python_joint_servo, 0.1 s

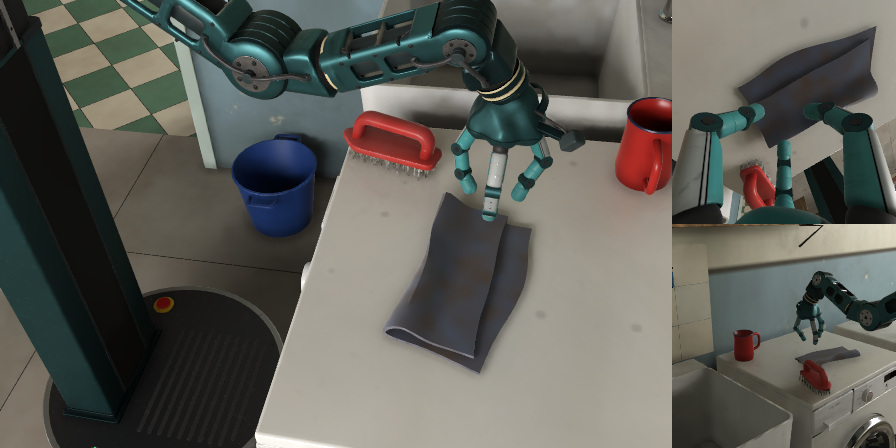R joints 8 49 64 14 -83 144, 659 -80 100, -6 -17 -98, -88 -45 13, 54, tips 0 -35 152, 31 18 152, -31 18 153. Torso joints 676. Camera 672 -850 807, -20 68 -70, 97 22 -7
arm.servo_j([0.138, 0.859, 1.125, 0.236, -1.454, 2.518])
arm.gripper.move(0.054)
arm.move_thumb(0.000, -0.035, 0.152)
arm.move_index(0.031, 0.018, 0.152)
arm.move_middle(-0.031, 0.018, 0.153)
torso.move(0.676)

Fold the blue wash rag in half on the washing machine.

arm.servo_j([0.114, 0.949, 0.958, 0.073, -1.379, 2.658])
arm.move_index(0.030, 0.018, 0.152)
arm.move_middle(-0.030, 0.018, 0.153)
